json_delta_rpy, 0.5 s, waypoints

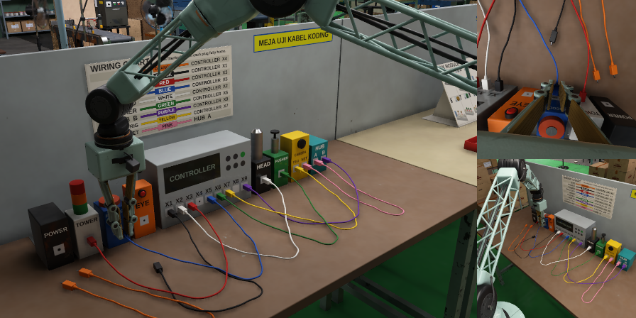R 628 -813 922, 0 -5 -100, 100 0 0, 15. Base. Camera 1041 233 1540, -56 -74 -37, -79 61 -2

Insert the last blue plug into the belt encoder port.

{"arm": {"position": {"x": -0.1, "y": -11.7, "z": 0.5}, "rotation": {"roll": -0.1, "pitch": 0.0, "yaw": 0.0}, "grip": 0.00}}
